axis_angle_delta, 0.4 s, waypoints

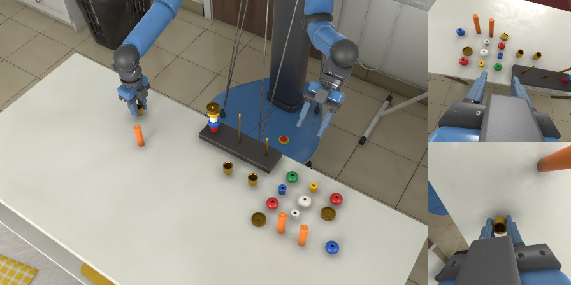R 656 -68 28, 0 0 -100, 100 9 0, 29. L 453 459 149, 70 9 -71, 13 -99 0, 54. Camera 1276 889 1217, -44 -44 -78, -67 74 -4

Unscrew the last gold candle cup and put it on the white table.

right position: -0.1 0.0 -0.3; gripper: 2.5
left position: 0.0 0.0 0.0; rotation: 0.06 0.17 0.98 0.1
